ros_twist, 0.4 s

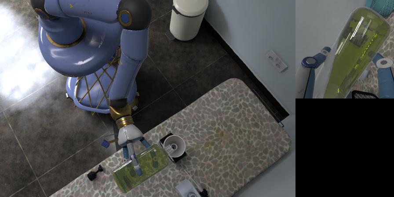R 525 399 918, 85 53 -3, -13 15 -98, 82, tips 0 -42 155, 41 33 153, -41 33 152. Camera 515 429 1729, -28 -6 -96, -19 98 -1

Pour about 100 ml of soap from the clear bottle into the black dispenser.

twist: {linear: {x: 0.002, y: -0.001, z: 0.005}, angular: {x: -0.04, y: -0.03, z: 0.00}}
gripper: {position: 0.068}
thumb: {thumb_x: 0.000, thumb_y: 0.000, thumb_z: 0.000}
index: {index_x: 0.000, index_y: 0.000, index_z: 0.000}
middle: {middle_x: 0.000, middle_y: 0.000, middle_z: 0.000}
